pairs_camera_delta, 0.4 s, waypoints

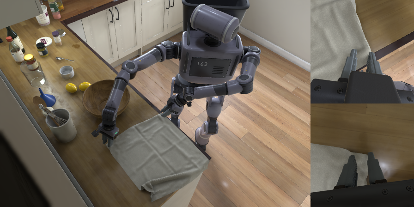R -256 211 1294, -16 77 62, -86 -42 29, 24. L 50 56 1419, -63 51 58, -7 -78 62, 24. Camera 1193, 2 -62 -78

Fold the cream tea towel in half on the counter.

R: position x=-2 y=+20 z=+22 | L: position x=+9 y=+28 z=+17 rotation rx=-0.1 ry=+1.7 rz=-3.1
